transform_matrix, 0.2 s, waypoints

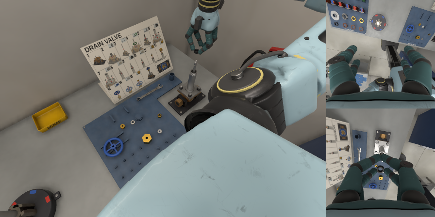R 287 -524 319, 0 -6 -100, -100 4 0, 0, tips 19 -6 130, 19 7 131, -19 15 131, -19 -17 131. L 393 239 581, 0 0 -100, 0 -100 0, 100, tips 19 58 131, 19 -58 131, -19 -58 131, -19 58 131. Base. Head -52 58. Camera 94 -56 668, 33 -42 -85, -79 -61 0
right matrix: -0.042 -0.999 0.000 0.287 -0.998 0.041 -0.056 -0.524 0.056 -0.002 -0.998 0.319; gripper: 0.000; thumb: 0.019 -0.006 0.130; index: 0.019 0.007 0.131; middle: -0.019 0.015 0.131; ring: -0.019 -0.017 0.131
left matrix: 1.000 0.001 -0.002 0.393 0.001 -1.000 0.000 0.239 -0.002 0.000 -1.000 0.581; gripper: 0.100; thumb: 0.019 0.058 0.131; index: 0.019 -0.058 0.131; middle: -0.019 -0.058 0.131; ring: -0.019 0.058 0.131
base: 0.000 0.000 0.000
head: -0.910 1.010

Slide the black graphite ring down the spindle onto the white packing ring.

right matrix: -0.042 -0.999 -0.003 0.282 -0.997 0.042 -0.060 -0.529 0.060 0.001 -0.998 0.304; thumb: 0.019 -0.004 0.130; index: 0.019 0.004 0.129; middle: -0.019 0.011 0.130; ring: -0.019 -0.012 0.130
left matrix: 1.000 0.001 -0.002 0.394 0.001 -1.000 0.000 0.239 -0.002 0.000 -1.000 0.580
